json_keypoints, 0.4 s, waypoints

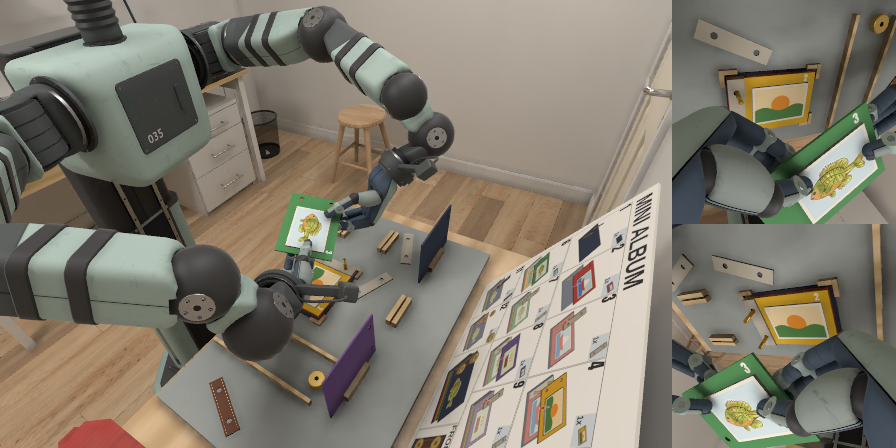R 471 -121 152, -27 96 12, -17 7 -98, 1, tips 13 33 105, 18 46 105, 3 46 105, -10 45 102. L 477 -46 158, -73 -68 0, 0 0 100, 4, tips 13 -31 104, 18 -49 106, 4 -46 105, -11 -44 102. Base. Camera 709 -464 534, -37 68 -63, 91 42 -8
{"right": {"points": [503.1, -235.5, 137.7, 472.7, -121.6, 162.1, 469.2, -120.0, 141.8], "thumb": [12.9, 32.7, 104.6], "index": [17.6, 46.2, 105.4], "middle": [2.9, 45.6, 105.4], "ring": [-10.3, 45.0, 102.3]}, "left": {"points": [564.4, 36.4, 158.2, 476.9, -45.7, 170.0, 476.9, -45.6, 145.9], "thumb": [13.4, -30.5, 104.2], "index": [17.7, -48.5, 106.3], "middle": [3.9, -45.9, 105.5], "ring": [-10.9, -43.7, 102.2]}, "base": [0.0, 0.0, 0.000]}

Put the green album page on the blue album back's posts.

{"right": {"points": [502.9, -235.5, 137.7, 472.4, -121.5, 161.7, 469.0, -120.0, 142.0], "thumb": [13.9, 44.5, 100.4], "index": [17.2, 40.3, 103.2], "middle": [3.2, 42.0, 103.7], "ring": [-10.8, 43.9, 101.7]}, "left": {"points": [564.4, 36.0, 158.1, 476.8, -46.1, 178.2, 476.8, -45.9, 137.4], "thumb": [13.1, -22.4, 104.2], "index": [17.7, -57.6, 105.2], "middle": [3.9, -55.2, 105.4], "ring": [-10.9, -55.0, 102.3]}, "base": [0.0, 0.1, 0.000]}
